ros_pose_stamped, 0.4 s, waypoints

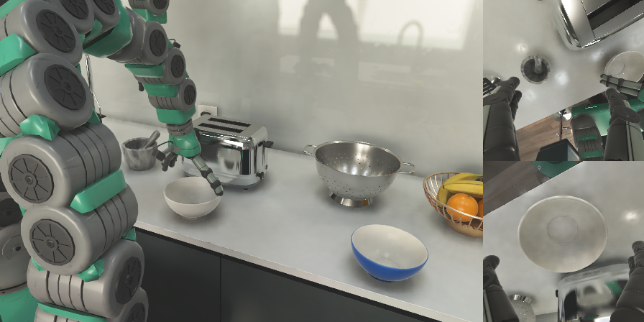R 443 49 91, 20 0 -98, 0 100 0, 126, tips 0 -99 128, 12 99 131, -12 99 131. L 504 281 267, 0 0 -100, -21 -98 0, 126, tips 0 75 145, 12 -74 147, -12 -74 147. Camera -102 -630 545, 66 62 -41, 69 -72 3
right_pose: {position: {x: 0.4428, y: 0.0485, z: 0.0914}, orientation: {x: 0.001, y: 0.995, z: 0.000, w: 0.102}}
right_gripper: {position: 0.1261}
right_thumb: {thumb_x: 0.0000, thumb_y: -0.0986, thumb_z: 0.1283}
right_index: {index_x: 0.0115, index_y: 0.0993, index_z: 0.1308}
right_middle: {middle_x: -0.0115, middle_y: 0.0993, middle_z: 0.1308}
left_pose: {position: {x: 0.5039, y: 0.2811, z: 0.2667}, orientation: {x: -0.994, y: 0.108, z: 0.000, w: 0.000}}
left_gripper: {position: 0.1261}
left_thumb: {thumb_x: 0.0000, thumb_y: 0.0751, thumb_z: 0.1454}
left_index: {index_x: 0.0115, index_y: -0.0741, index_z: 0.1465}
left_middle: {middle_x: -0.0115, middle_y: -0.0741, middle_z: 0.1465}

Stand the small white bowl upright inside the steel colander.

right_pose: {position: {x: 0.4450, y: 0.0503, z: 0.0604}, orientation: {x: 0.001, y: 0.995, z: 0.001, w: 0.103}}
right_thumb: {thumb_x: 0.0000, thumb_y: -0.0985, thumb_z: 0.1298}
right_index: {index_x: 0.0115, index_y: 0.0971, index_z: 0.1318}
right_middle: {middle_x: -0.0115, middle_y: 0.0971, middle_z: 0.1318}
